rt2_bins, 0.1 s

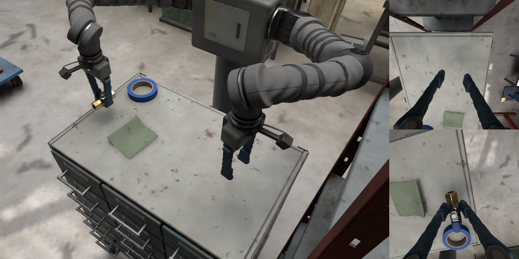R 567 -197 71, 0 0 -100, -8 -100 0, 31. L 611 324 155, 0 -1 -100, 98 -17 0, 50. Camera 1036 476 778, -56 -36 -75, -55 83 1

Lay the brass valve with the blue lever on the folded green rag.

0 131 142 128 128 128 125 210 128 128 128 128 128 128 152
